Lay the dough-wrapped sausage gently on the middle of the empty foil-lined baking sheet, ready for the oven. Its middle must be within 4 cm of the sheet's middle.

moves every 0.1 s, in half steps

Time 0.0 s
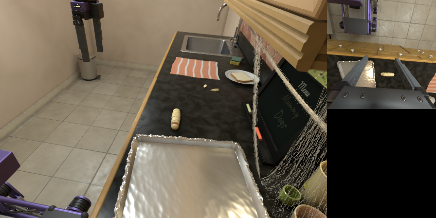C535 R450551389500600500516500599080e380504339

hold
R508504499500506500500
R522508501502512502500
R542516501504522504500
R558524500506530504500
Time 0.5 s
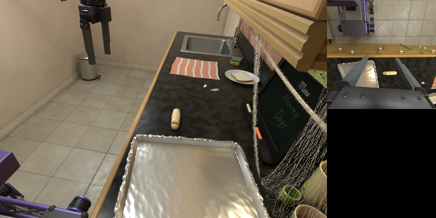C535 R457554389498600502528499596080e383506341

R564530502506534504500
R564530500506538502500
R564532500508538501500
R564534500508536503500
R566536500506536504500
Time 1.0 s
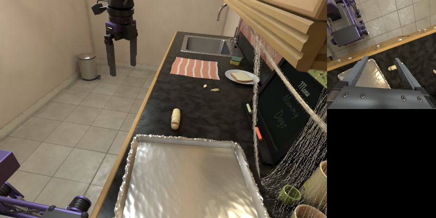C535 R472561389497600509556495582080e396513346

R564536500506538504476
R562538500508538501500
R562540500508536501500
R560538500508536503500
R562540500506536504500
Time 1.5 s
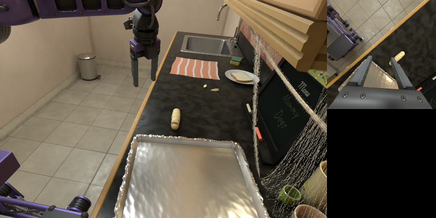C535 R491573389498599516583493555056e409522348

R562542500506538502500
R560544502508538501500
R558544500508536503500
R556546500506536504500
R556546502506536502500
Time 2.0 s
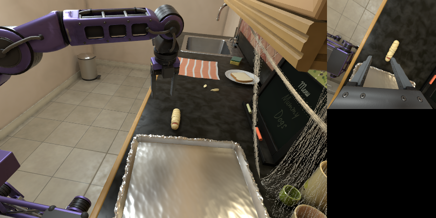C535 R507585390502598522597493522056e422535349

R554548502508536501500
R550552503508536503500
R546552505508536503500
R537546508506530502500
R525536508504522502500
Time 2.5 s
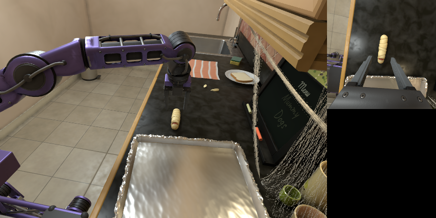C535 R519598391507596527600496491056e430548349

R512522507502512500500
hold
R500500500500502500500
hold
R500500500500500500500
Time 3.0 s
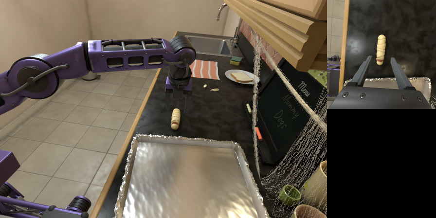C535 R520600391507596527599496487056e431550349

R500498500500500500497
R500512506500500500500
R501530516500500500497
R500544524
R502554526500502500497
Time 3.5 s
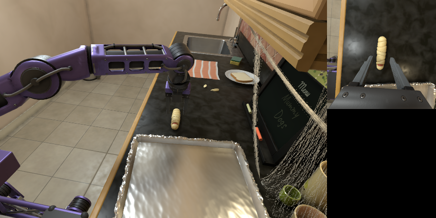C535 R520607395507596527599496487048e431551351

R501550522
R501542516500500502497
R503530508
R502526504500500500497
R500516504
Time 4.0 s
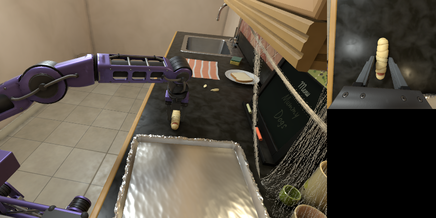C535 R520617398507596527599497486042e432556353

R500506502500500500497
hold
R502498500500500500497
hold
R500500500500500500497
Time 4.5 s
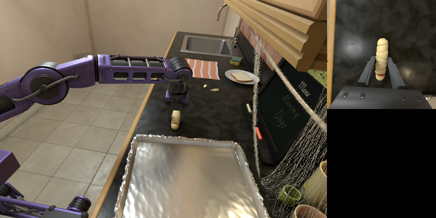C535 R520617398507596527599497487033e433556353

hold
R500500500500500500497
hold
R500502500500500500497
hold
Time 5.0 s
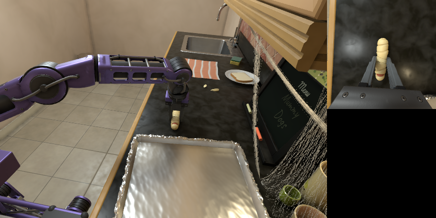C535 R520617398507596527599497487028e433556353

R500500500500500500497
R500490498
R498476498500500500497
R495456492
R493442486
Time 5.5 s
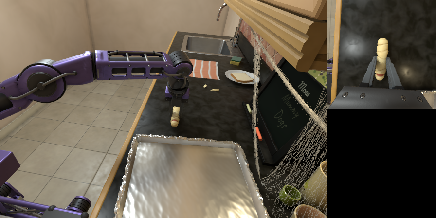C535 R520610397507596527599497487026e432554352

R491446483
R491462485
R493480490
R498492496
R500498500500500500497
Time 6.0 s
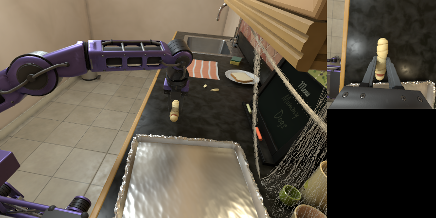C535 R518603394507596527599497486025e430549351

hold
hold
hold
R503496480
R505492454
R509488425
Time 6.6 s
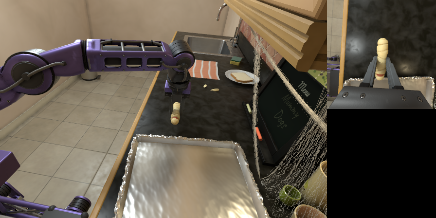C535 R519602388507596527599497486024e430547349

R512488407
R513492397
R513494397
R515498397
R515504395498500500500
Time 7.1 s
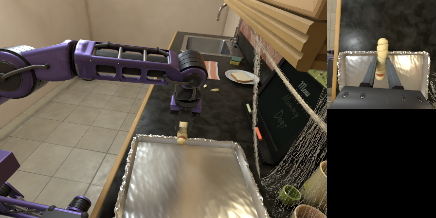C535 R523601360507596527599497486024e430541336

R513508395
R513514399
R514524401e513514461
R512534409e514516465
R508538433e510514471
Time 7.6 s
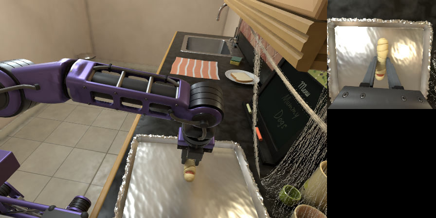C535 R526606336507596527599497486024e434544325

R505542456e507514482
R503536478
R501528488
R500522496
R500518498
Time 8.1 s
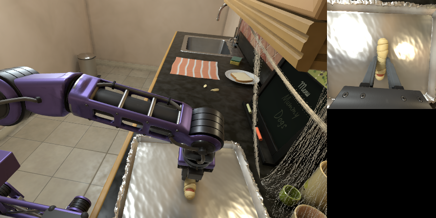C535 R527615329507596527599497486024e435546322

hold
R500502500
hold
hold
R500500500500500500521
hold
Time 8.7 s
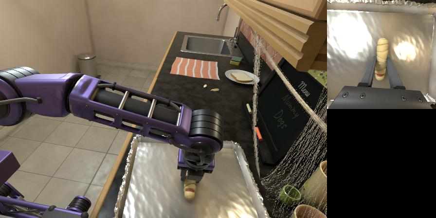C535 R527616329507596527599497486036e435546322

hold
hold
R500498498
R498480494
R495456490500500500534
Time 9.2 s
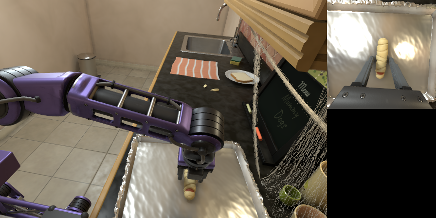C535 R527613328507596527599497486046e435546322

R489430485
R483412483
R481404485
R481408489
R484430493
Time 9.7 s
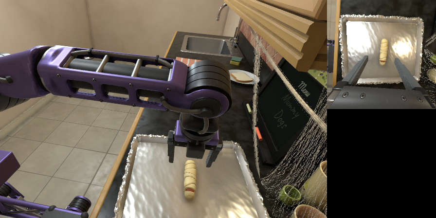C535 R522590325507596527599496486079e431539319

R486454495
R492478499
hold
hold
hold
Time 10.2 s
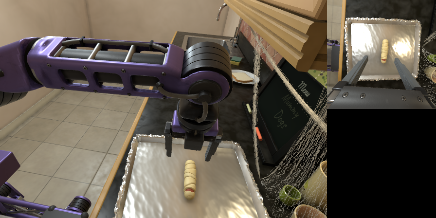C535 R521586324507596527599497486079e430537319

R500500500
hold
hold
hold
hold
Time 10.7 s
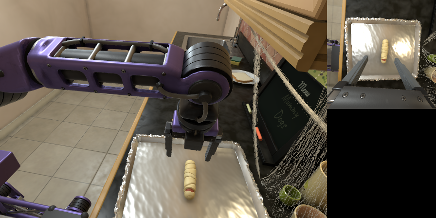C535 R521586324507596527599497486079e430537318

done
